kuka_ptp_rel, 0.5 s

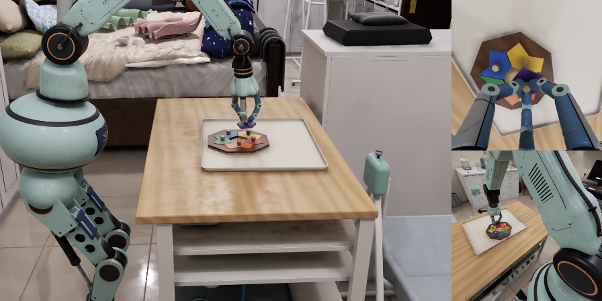R joints 1 36 97 5 34 39, 531 4 87, 9 5 -99, 72 -70 3, 9, tips 0 -13 146, 10 6 145, -11 6 145. Torso joints 275. Base. Camera 368 -1632 661, 5 92 -39, 100 -5 1

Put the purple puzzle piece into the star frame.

PTP_REL {A1 0.80, A2 0.27, A3 5.27, A4 1.82, A5 -5.35, A6 -3.85}
GRIP(0.0)
